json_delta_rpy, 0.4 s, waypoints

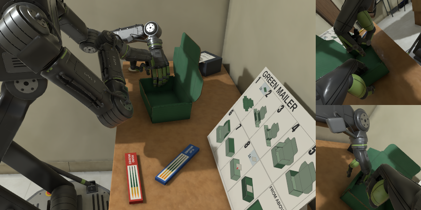R 408 103 913, 30 5 -95, 94 16 31, 0, tips 21 44 80, 16 52 126, 6 44 75, -10 41 66, -22 39 60. L 454 149 845, 0 -7 -100, 1 100 -7, 31, tips 15 -24 124, 21 -70 126, 4 -70 125, -12 -70 121, -27 -73 109. Base. Camera 188 -946 1422, 21 83 -52, 97 -24 2

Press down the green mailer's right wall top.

{"right": {"position": {"x": 12.1, "y": -111.0, "z": 13.6}, "rotation": {"roll": 0.0, "pitch": 0.0, "yaw": 0.3}, "thumb": {"thumb_x": 0.0, "thumb_y": 0.1, "thumb_z": 0.0}, "index": {"index_x": 0.9, "index_y": -3.2, "index_z": -0.8}, "middle": {"middle_x": 0.0, "middle_y": 0.0, "middle_z": -0.1}, "ring": {"ring_x": 0.0, "ring_y": 0.0, "ring_z": -0.1}, "little": {"little_x": 0.1, "little_y": 0.1, "little_z": 0.1}}, "left": {"position": {"x": -9.8, "y": 28.1, "z": 61.0}, "rotation": {"roll": 1.4, "pitch": 0.2, "yaw": 16.3}, "grip": 0.32, "thumb": {"thumb_x": 0.2, "thumb_y": 0.1, "thumb_z": 0.0}, "index": {"index_x": 0.0, "index_y": 0.3, "index_z": 0.0}, "middle": {"middle_x": 0.0, "middle_y": -0.4, "middle_z": 0.0}, "ring": {"ring_x": -0.5, "ring_y": 0.4, "ring_z": 0.0}, "little": {"little_x": -0.1, "little_y": 0.2, "little_z": 0.0}}, "base": {"forward": -0.3, "left": -0.2, "turn_left": 0.0}}
